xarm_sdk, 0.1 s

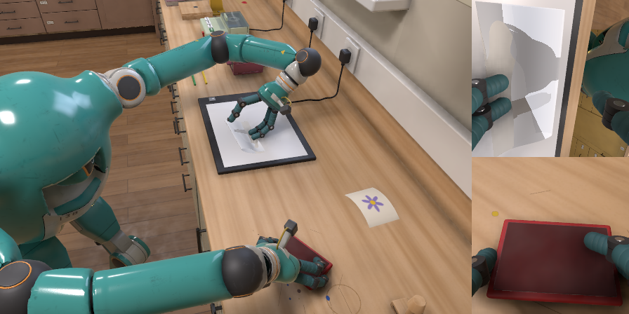R 681 105 18, 15 73 -66, 99 -13 7, 90, tips 0 -56 146, 12 38 146, -12 65 145. L 387 381 57, -45 -55 -70, -46 -53 71, 74, tips 0 47 145, 12 -45 147, -12 -44 147. Camera 796 -318 660, -40 63 -66, 85 53 1
right.set_servo_cartesian([680.8, 105.3, 18.2, 174.2, -48.1, 86.6])
right.set_gripper_position(608)
right.move_thumb(0.0, -56.2, 145.6)
right.move_index(11.5, 37.5, 146.0)
right.move_middle(-11.5, 64.6, 145.0)
left.set_servo_cartesian([386.6, 381.4, 57.3, 134.5, -1.0, -40.4])
left.set_gripper_position(498)
left.move_thumb(0.0, 46.8, 145.5)
left.move_index(11.5, -44.7, 146.9)
left.move_middle(-11.5, -43.7, 147.4)

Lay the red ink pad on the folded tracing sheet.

right.set_servo_cartesian([680.5, 105.6, 17.4, 174.0, -48.0, 86.7])
right.set_gripper_position(512)
right.move_thumb(0.0, -45.2, 146.6)
right.move_index(11.5, 42.8, 147.1)
right.move_middle(-11.5, 42.6, 147.1)
left.set_servo_cartesian([385.6, 381.5, 54.4, 134.3, -0.5, -40.4])
left.set_gripper_position(518)
left.move_thumb(0.0, 46.4, 145.2)
left.move_index(11.5, -46.4, 147.3)
left.move_middle(-11.5, -47.9, 147.1)
